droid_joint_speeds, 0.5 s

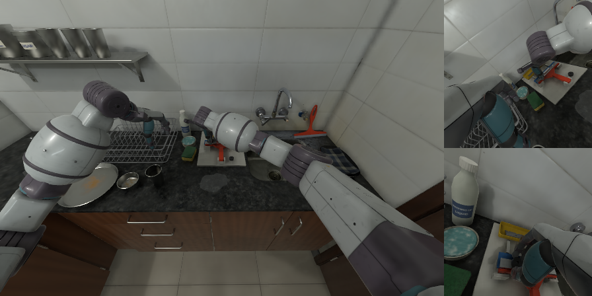R joints 85 10 -72 69 27 -82 76, 887 63 73, 0 1 -100, 94 -34 0, 19, tips 20 38 153, 35 79 155, 9 76 154. L joints 56 45 -21 117 50 -92 21, 688 273 244, 0 0 -100, -97 26 0, 86, tips 21 -5 153, 30 -111 155, 6 -112 154. Torso joints 508. Base. Head 0 42. Camera 180 1 645, 74 0 -67, 0 -100 0

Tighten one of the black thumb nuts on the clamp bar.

[0.05, 0.22, -0.09, 0.13, 0.43, 0.63, -0.92, 0.77, 0.000, -0.011, 0.000, 0.001, 0.012, 0.001, 0.000, 0.012, 0.001, 0.00, 0.00, 0.00, 0.00, 0.00, 0.00, 0.00, 0.27, 0.000, 0.000, 0.000, 0.000, 0.000, 0.000, 0.000, 0.000, 0.000, -0.001, 0.000, 0.000, 0.000, 0.00, 0.00]
